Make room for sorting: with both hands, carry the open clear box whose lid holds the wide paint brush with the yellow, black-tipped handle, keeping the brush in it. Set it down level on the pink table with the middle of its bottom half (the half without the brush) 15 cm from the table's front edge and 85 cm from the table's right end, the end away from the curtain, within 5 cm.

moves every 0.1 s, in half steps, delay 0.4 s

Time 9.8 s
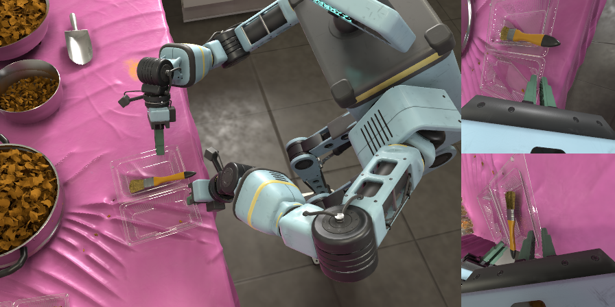C557 R453762422501580440476558578014e500748506 L476761386445581518583550526008e548676323

L500494502
hold
hold
R494500515 L498498512
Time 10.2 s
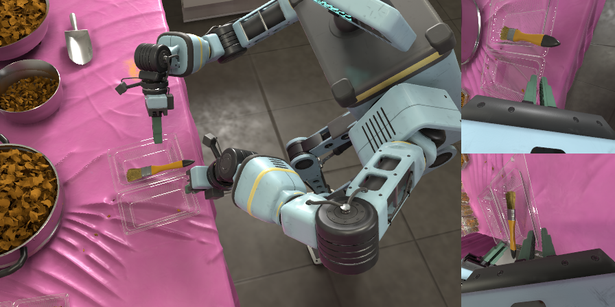C557 R452753426501580440476558578014e497745508 L475753389445582518583550526008e548673325

R491500534 L494498529e481510511
R488502554 L490498552e468530515
R486502569 L487498565e457540525
R485510573 L486506569e454542529
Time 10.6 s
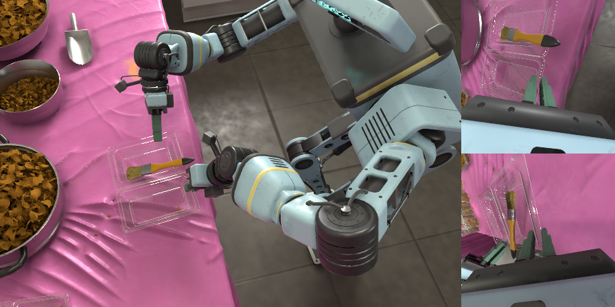C557 R452753427501580440477558578014e497745508 L475752390445582518583550526008e548673324

R485522573e513512545 L488516567e456560529
R487530561 L490526556e468594517
R492542542 L493538537e485626508
R493540523 L494538517e504620499
